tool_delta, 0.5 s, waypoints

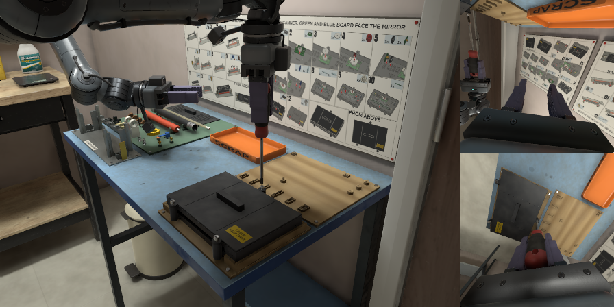R 51 192 599, 0 100 0, 32 0 95, 32. L -96 223 862, 99 0 -12, 12 0 99, 44. Base. Camera 385, -1 41 91, 100 3 0

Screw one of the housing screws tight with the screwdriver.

R499499499500500371469 L500500500
